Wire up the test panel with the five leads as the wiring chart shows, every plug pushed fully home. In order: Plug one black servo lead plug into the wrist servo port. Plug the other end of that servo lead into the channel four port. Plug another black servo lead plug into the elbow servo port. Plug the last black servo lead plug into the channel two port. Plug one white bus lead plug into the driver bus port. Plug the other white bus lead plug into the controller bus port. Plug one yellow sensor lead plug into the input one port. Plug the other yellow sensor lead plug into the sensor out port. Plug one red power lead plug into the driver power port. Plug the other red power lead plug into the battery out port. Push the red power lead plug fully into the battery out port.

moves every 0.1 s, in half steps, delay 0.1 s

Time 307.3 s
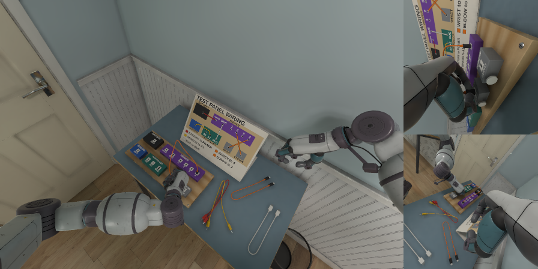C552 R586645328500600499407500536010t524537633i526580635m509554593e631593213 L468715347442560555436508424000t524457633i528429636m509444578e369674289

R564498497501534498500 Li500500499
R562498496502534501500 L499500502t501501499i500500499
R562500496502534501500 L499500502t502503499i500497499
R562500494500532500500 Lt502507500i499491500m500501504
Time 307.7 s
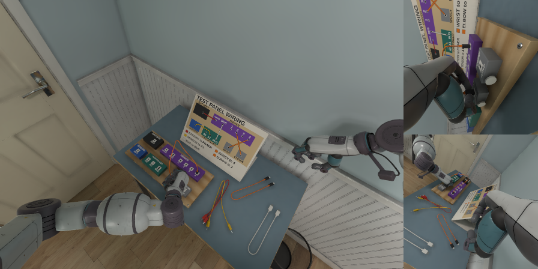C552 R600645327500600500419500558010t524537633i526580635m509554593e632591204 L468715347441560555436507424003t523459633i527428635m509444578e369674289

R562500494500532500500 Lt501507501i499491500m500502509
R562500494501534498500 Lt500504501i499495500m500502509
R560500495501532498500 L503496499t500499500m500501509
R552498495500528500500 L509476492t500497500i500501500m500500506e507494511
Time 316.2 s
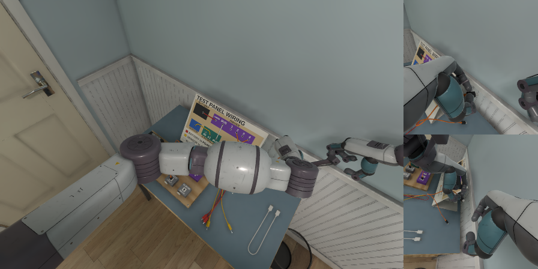C552 R626644325500600500451500587017t524532633i525585635m509554593e632587192 L595652346559577525535504406000t523457634i527429636m509445579e460620321

L493394508502526492500e453400542
L494396506500526494500e451406537
L493394508498526493500e451400531
L491394508498526493500e449414524
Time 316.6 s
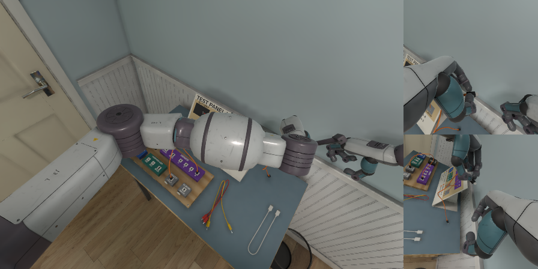C552 R626644325500600500451500587017t524532633i525585635m509554593e632588192 L594629347566574515518504402000t523457634i527429636m509445579e450600330

R494506500501496498500 L489392509499526491500e450436518
R482522503501492496500 L487396509499526491500e452456514
R469530507504484493500 L484396510498526493500e454462513
R460532508505474489500 L482394511498524493500e455462511
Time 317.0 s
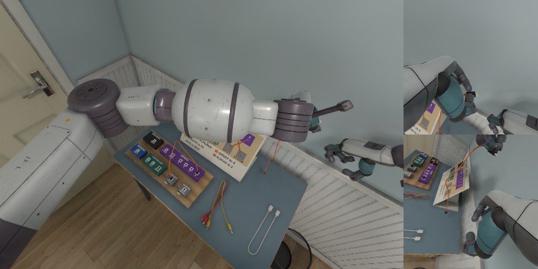C552 R624646325501600500448500586017t524532633i525585635m509554593e632588193 L592606348571570502499503400000t523457634i527429636m509445579e440585334

R453534509506468487500 L476398511499524491500e451466510
R447528509508466488500 L469396511499526491500e447466509
R445522508510466488500 L455406509497526491500e439474508
R443518510512466489500 L437418508497526491500
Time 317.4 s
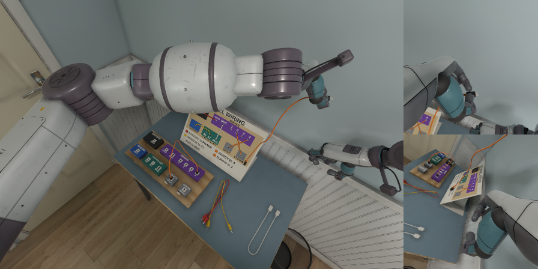C552 R614653327509599507431501572017t524532633i525585635m509554593e632590196 L587583350574566488481503402000t523457634i527429636m509445579e430576336

R456512507509474492500 L441440507498520493500
R478506504503488497500 L469474505
L496496501498504499500
R504502499 L506502500t505484492i504516491m500499499
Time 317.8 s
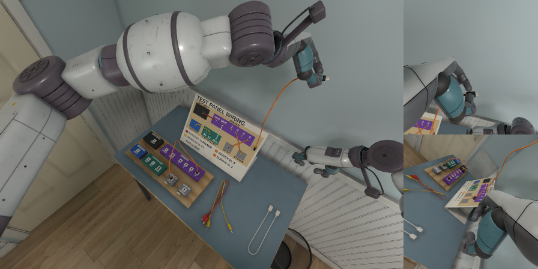C552 R605655329514598515419502558017t524532633i525585635m509554593e632591198 L576570351575563477469502405000t523457634i527429636m509445579e419574338

Lt504488494i502512493m500499498
Lt504490496i502510495
L495500503
R496498501 L493500502m500500501
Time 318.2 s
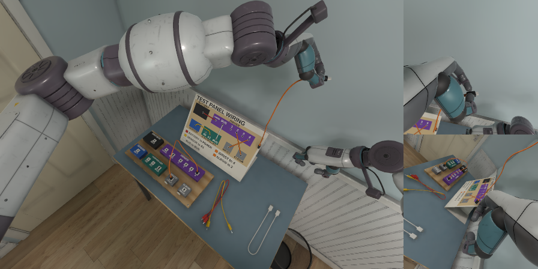C552 R606655329513598515419502558017t524532633i525585635m509554593e632591198 L578571350574563476468502405001t524458634i527429636m509444577e419574338

hold
hold
hold
hold
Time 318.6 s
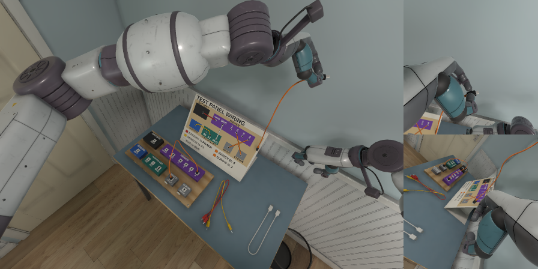C552 R605655329513598515419502558017t524532633i525585635m509554593e632591198 L577571351574562476468502405001t525458634i527429636m509444578e418575338

L499500502
hold
R492500500503496499500 L487496500500502500500
R470504503506482495500e500496506 L448486499499512497500e446506504
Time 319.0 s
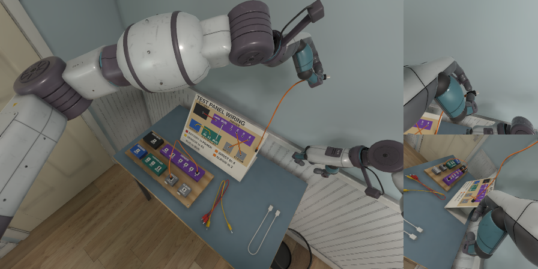C552 R605655329513598515419502558017t524532633i525585635m509554593e632591198 L577571351574562476468502405001t525458634i527429636m509444578e418575338

R450508507511470493500 L413478498497522495500e409516503
R438504512513468491500 L391480500496524492500t501489494i502511494e398528500
R436504512513466491500 L388484497494526492500t501487493i503513492e399536496
R439504508515466492500 L393496494494526494500t501485492i503515491e404544491
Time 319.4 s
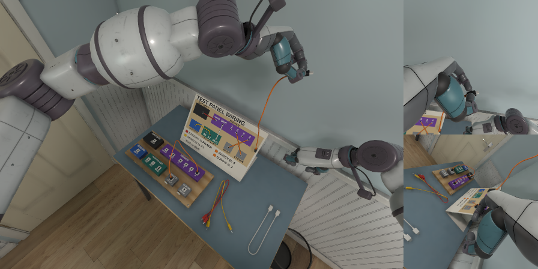C552 R596656331514596525410502543017t524532633i525585635m509554593e632591201 L561567350573560466457502410001t525458634i527430636m509444578e402578338

R443504510514466494500 L404502493495526494500t501483491i503516490e414546488
R445502510514466496500 L417506491495522494500t503481490i503518489
R443504510513466498500 L430516495495518496500t503479488i504519488
R443502510515466498500 L451516497496512499500
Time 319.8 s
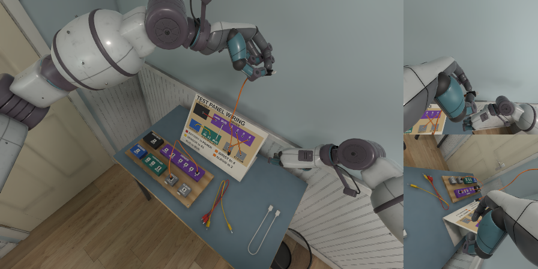C552 R583657334511592538402504518017t524532633i525585635m509554593e632593205 L540567348569555453442502418001t524458634i527430636m509444578e383587336

R442502511515466498500 L470512497498508499500
R445504510515466498500 L489508496t503482490i503517490
R443506510516466501500 Lt502486492i502513492m500500499
R443508510516466503500 Lt502490495i501509495
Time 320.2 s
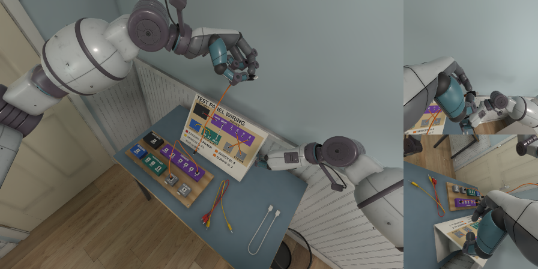C552 R569657337501586550400505492017t524532633i525585635m509554593e631596211 L532569347566554448438501422001t524458634i528430636m509444578e377592334

R445510510514466502500
R444510512514466502500 Lt502489494i502510494
R444512512515466505500e493516536 Lt502490495i502509495m500500501
R446516513515468507500
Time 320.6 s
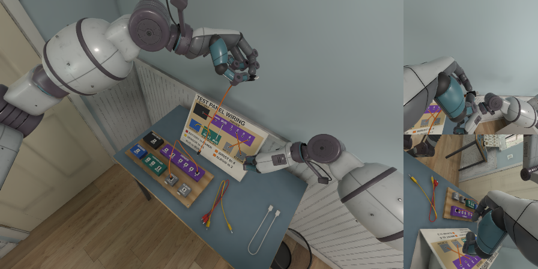C552 R556659339485580558406506467017t524532633i525585635m509554593e630600217 L532569347566554448437501422001t524458634i527430636m509444577e378592334

R448518513515468507500 L500500500
R450522514515466507500
R450526514514466509500
R451530516512466508500
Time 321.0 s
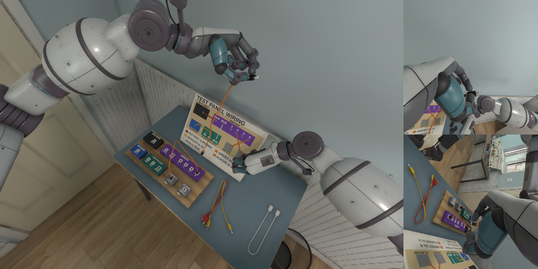C552 R544662342466572561417506445017t524532633i525585635m509554593e627606226 L532569347566554448437501422001t525458634i528430636m509444578e378592335

R455528517512468508500
R459524519510470509500
R465518518508476507500e478524545
R471512518505486504500e482512536
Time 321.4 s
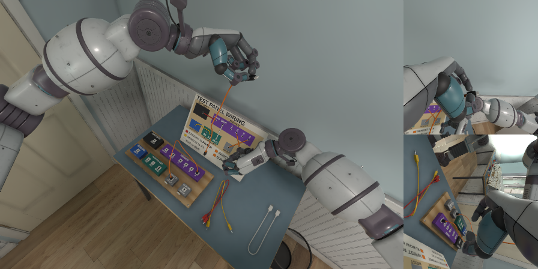C552 R533668346446563556432507427017t524532633i525585635m509554593e622615237 L532570347566554448437501422001t525458634i528430636m509444578e378592335

R479504514503492503500
R487502507
hold
hold
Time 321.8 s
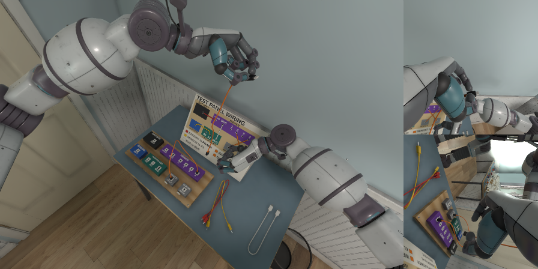C552 R528669349440560553438507422017t524532633i525585635m509554593e619617243 L532570347566554448437501422001t525458634i528430636m509444578e378592335

hold
hold
L500500500
R502502501 L503500499
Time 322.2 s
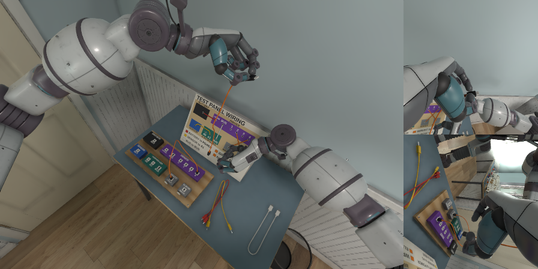C552 R528669349441560553438507422017t524532633i525585635m509554593e619617242 L532569347566554448437501422001t525458634i528430636m509444578e378592335

hold
hold
hold
hold
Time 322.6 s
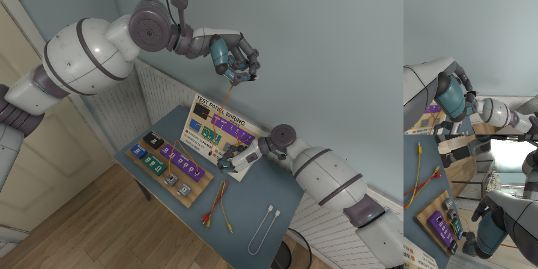C552 R528669349441560553438507422017t524532633i525585635m509554593e619617242 L533570347566554448437501422001t525458634i528430636m509444578e378592335

hold
hold
hold
hold
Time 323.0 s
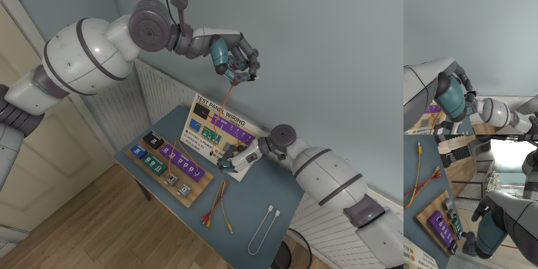C552 R528669349441560553438507422017t524532633i525585635m509554593e619617242 L532569347566554448437501422001t525458634i528430636m509444578e378592335

hold
hold
hold
hold
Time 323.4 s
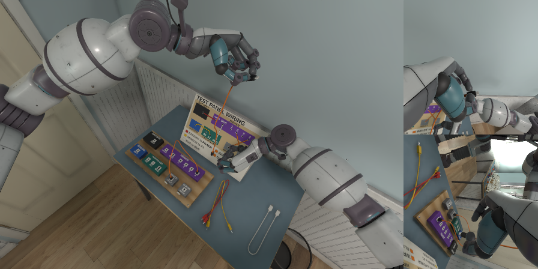C552 R528669349441560553438507422017t524532633i525585635m509554593e619617242 L532569347566554448437501422001t525458634i528430636m509444578e378592335

hold
hold
hold
hold
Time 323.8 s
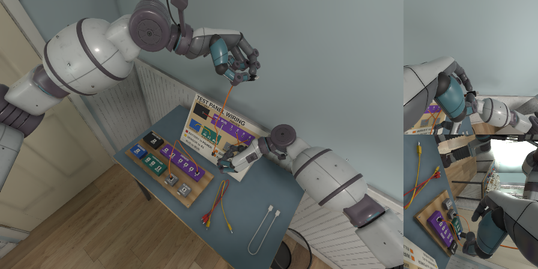C552 R528669349441560553438507422017t524532633i525585635m509554593e619617242 L532569347566554448437501422001t525458634i528430636m509444578e378592335

hold
hold
hold
hold
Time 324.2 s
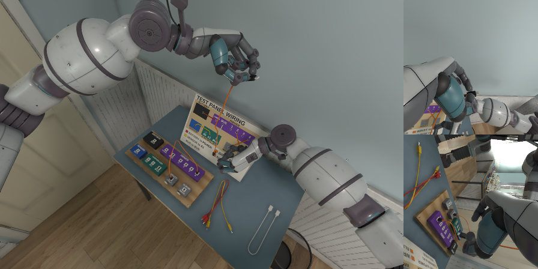C552 R528669349441560553438507422017t524532633i525585635m509554593e619617242 L532569347566554448437501422001t525458634i528430636m509444578e378592335

hold
hold
hold
hold
